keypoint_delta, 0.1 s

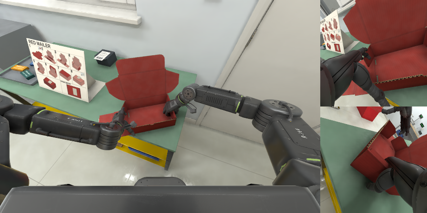R 67 591 367, 9 99 11, -98 11 -14, 22, tips 12 20 104, 17 52 102, 4 58 103, -10 58 102, -23 60 92. L -151 530 278, 31 93 22, 49 4 -87, 81, tips 13 31 89, 24 -121 80, 14 -94 96, -11 -111 88, -26 -105 70. Base. Head 0 54. Camera 1365, 0 81 58, 100 0 0

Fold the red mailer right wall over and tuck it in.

R500508500517498502485502498t500500500i500523503m500510503r500500500l500500500 L500501501500499500500499500t500500500i498501501m502500499r500500500 B500500500 E500500
